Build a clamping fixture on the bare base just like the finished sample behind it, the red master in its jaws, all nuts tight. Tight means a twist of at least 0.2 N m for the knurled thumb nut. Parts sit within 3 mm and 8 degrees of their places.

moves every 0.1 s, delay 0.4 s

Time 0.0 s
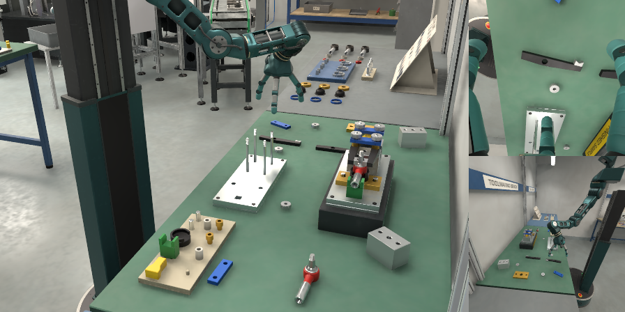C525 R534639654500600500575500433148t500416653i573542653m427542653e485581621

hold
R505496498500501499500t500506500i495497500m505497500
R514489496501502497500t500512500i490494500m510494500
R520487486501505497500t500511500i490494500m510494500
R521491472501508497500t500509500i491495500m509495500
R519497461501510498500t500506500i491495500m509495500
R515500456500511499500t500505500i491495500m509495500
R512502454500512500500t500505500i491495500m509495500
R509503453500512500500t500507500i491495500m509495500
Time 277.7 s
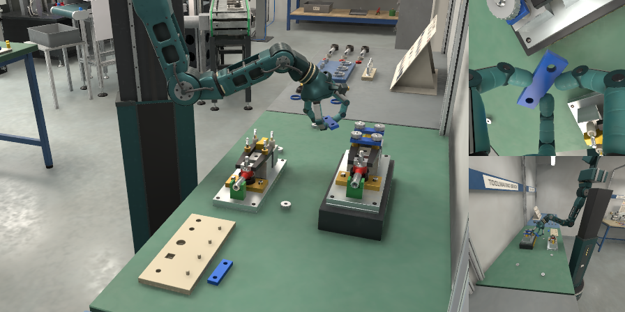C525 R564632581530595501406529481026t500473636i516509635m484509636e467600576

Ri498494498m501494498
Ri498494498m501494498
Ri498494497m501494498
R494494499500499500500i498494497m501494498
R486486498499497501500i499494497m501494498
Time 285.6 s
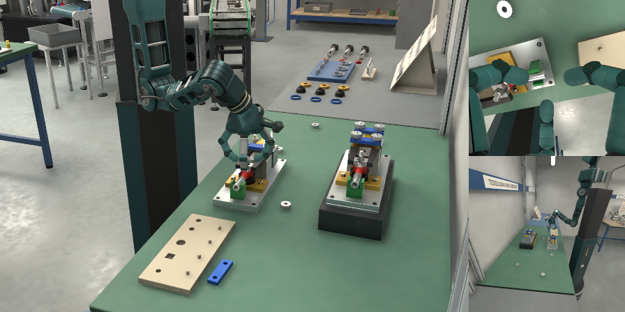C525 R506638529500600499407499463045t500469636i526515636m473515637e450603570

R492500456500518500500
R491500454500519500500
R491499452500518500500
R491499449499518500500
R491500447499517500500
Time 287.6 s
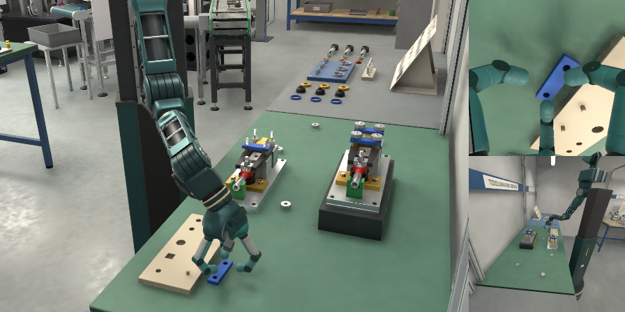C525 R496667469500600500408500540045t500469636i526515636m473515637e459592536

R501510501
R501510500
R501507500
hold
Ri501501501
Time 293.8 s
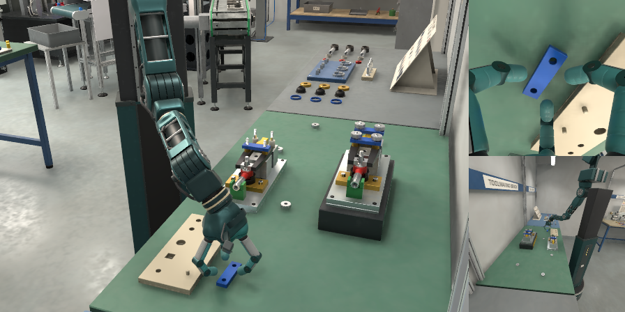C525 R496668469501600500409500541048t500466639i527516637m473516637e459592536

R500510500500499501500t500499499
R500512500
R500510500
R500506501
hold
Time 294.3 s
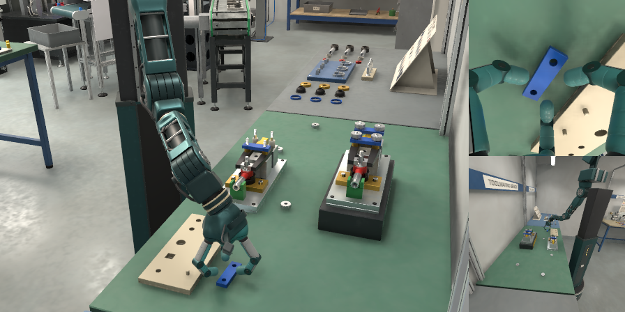C525 R496671469500600500409500540046t500468637i527516636m473516636e459592535

hold
Rt500502500i498499500m502499500
Rt500504500i496498500m504498500
hold
Rt500505500i496498500m504498500
Rt500504500i496498500m504498500
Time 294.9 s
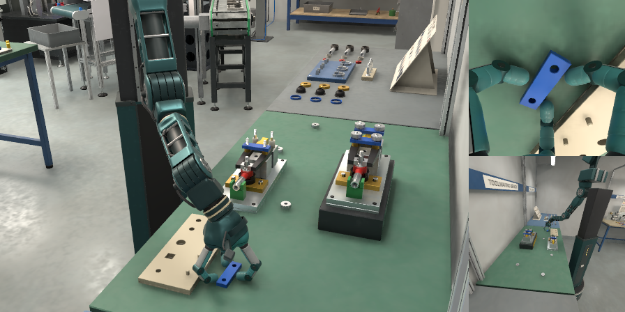C525 R496673469500600500408500540046t500469636i527516636m473516636e460591534

Rt500504500i496498500m504498500
Rt500498500i496498500m501499500
Ri496498500m499500500
Rt500500499i499500500m501500500
Rt500504498i498499498m504498498
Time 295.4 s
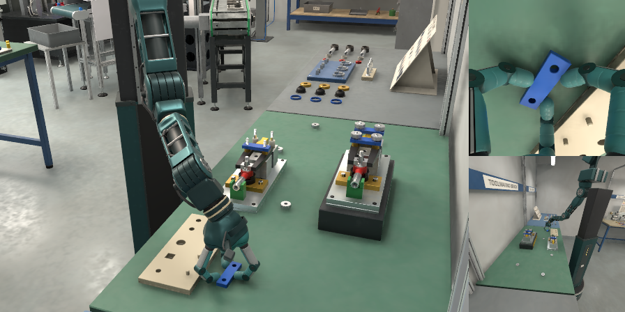C525 R496673469500600500408500540034t500475637i522513636m478513636e460591534

Rt500507497i495497496m508496496
Rt500508497i493496495m509495495
Rt500507497i494496496m507496496
Rt500508497i494496497m506496497
Ri495496497m505496497
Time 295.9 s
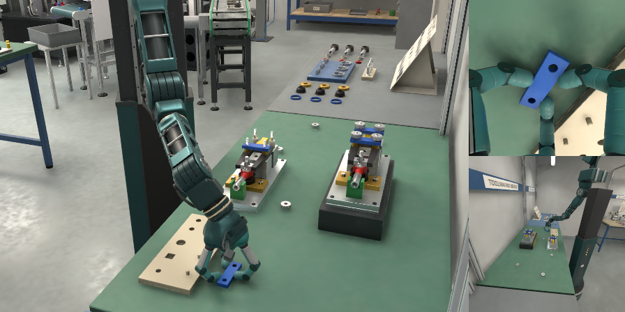C525 R496673469500600500408500540030t500474636i519511635m480511635e460591534

Ri495496497
hold
R500498500i496496497m505496497
R500487500i496496497m505496497
R500474500i496496497m504496497
R500460502i496495497m504496497
R501449505500499500500i496495497m504495497
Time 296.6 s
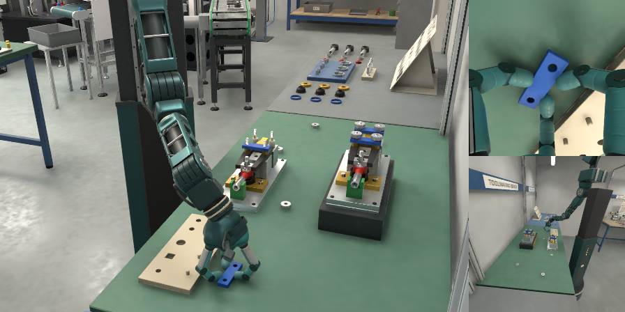C525 R496673469500600500408500540028t500474637i518510635m482510635e460591534

R502445511500498500500i496495497m504495497
R504448517501497500500t500508496i497495497m504495497
R506454526501494500500i497495497m503495497
R508463536501491501500i497495498m503495497
R510478546501488501500i497495498m503495497
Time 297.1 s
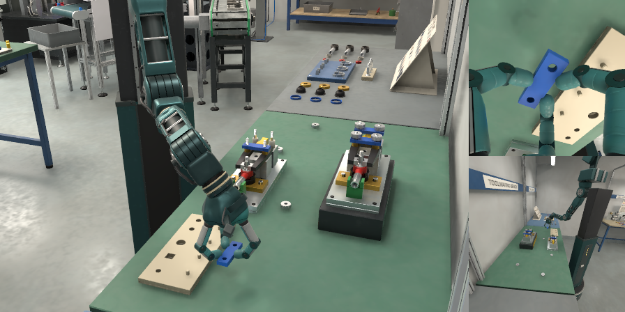C525 R496651472500600499408501539028t500474637i517510635m483510635e457595541

R511490553501486500500i494497496m506497496
R511497556501485500500
R511499556501483500500
R511499555501482500500
R511499554501481500500
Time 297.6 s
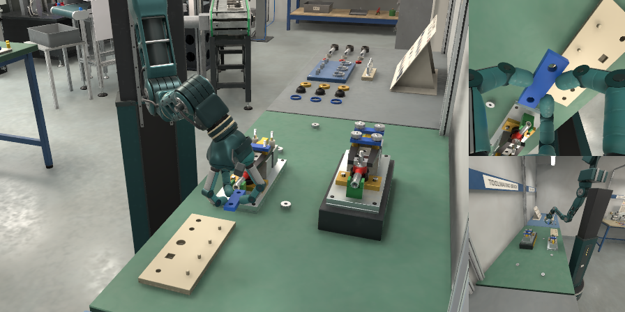C525 R500635489500600499403500525028t500474637i517510636m483510635e456599553

R511499552501481500500
R511499549501480500500
R510499547501480500500
R509499545501481500500
R509499542501481500500
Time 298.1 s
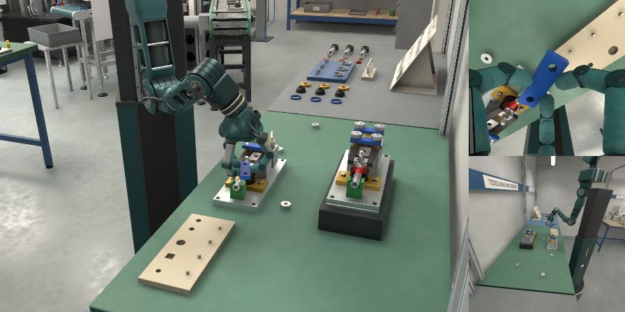C525 R505634519500600499400500492027t500474637i517510635m483510635e451603568

R508499541501481500500
R508499540501481500500
R508499540501481500500
R508499539501481500500
R508498539501480500500
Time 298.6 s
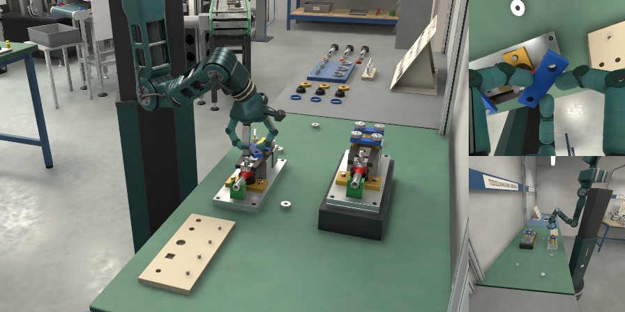C525 R510633544500600499410499457027t500474637i517510635m483510635e447603574

R508498539501481500500
R509499540501481500500
R509500541501481500500
R509501542501481500500
R508506542501482500500
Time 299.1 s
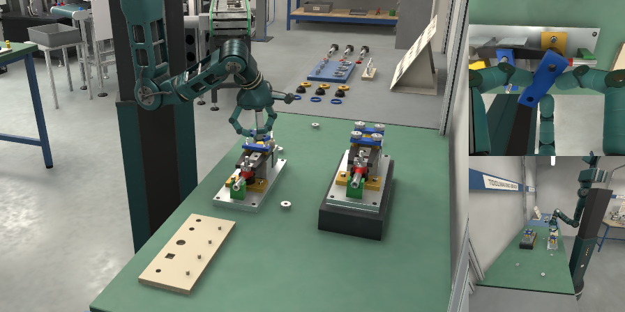C525 R514632566499600499431499427027t500474637i517510635m483510635e447603575

R508513539501484500500
R505517525501490500500
R502516509
R501510501
R500504499
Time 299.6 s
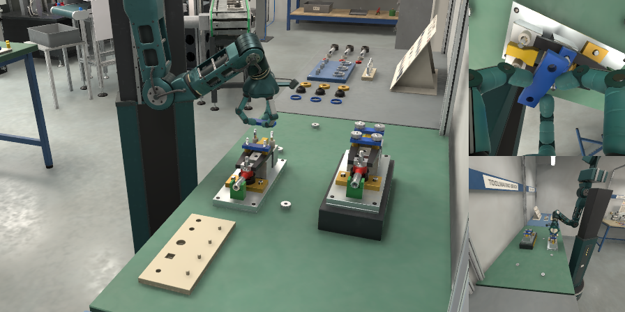C525 R518634588499600499460498408027t500473637i517510635m483510635e452603576

hold
hold
R501505500500499501500
R501509500500498503500
R500507500
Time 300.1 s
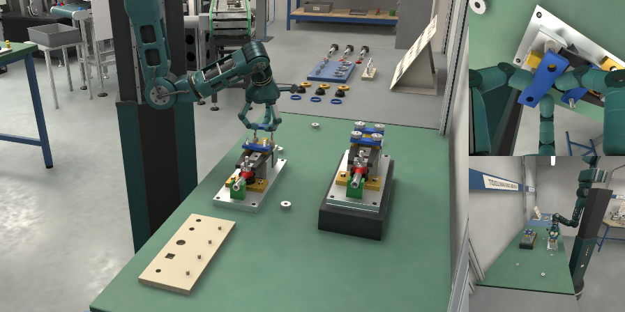C525 R519640593499600499466499406027t500473637i517510635m483510635e451603576

hold
R500500500
hold
R500501500
R500506500
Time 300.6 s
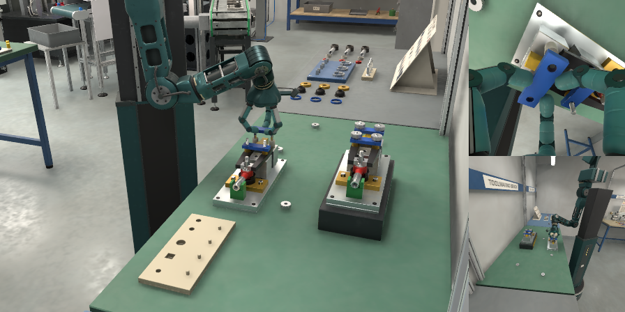C525 R519642593497600499467498406027t500473637i517510635m483510635e452603576

R500512500
R500513500
R500511500
R500507500
Ri495496497m504497497
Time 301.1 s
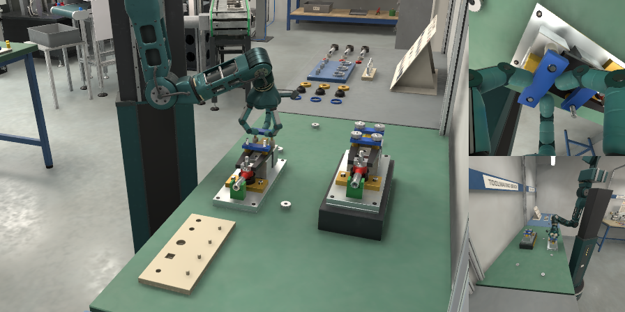C525 R519645593497600499467498406027t500473637i517510635m483510635e451603576

hold
hold
Rt500504498i498498499m502498499
Rt500499500i499500500m501500500
Ri501501500m499501500
Rt500499500i502501500m498501500
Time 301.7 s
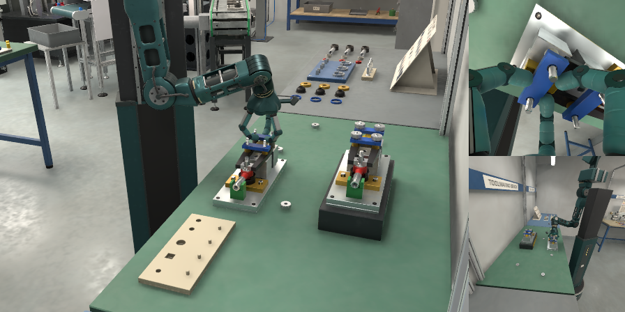C525 R519648593497600499467498406027t500473637i517510635m483510635e451603576

Rt500498500i503502500m497502500
Rt500497500i503502500m497502500
Rt500494500i507504501m493504501
Rt500498500m493504501
R500496500t500501500i505503501
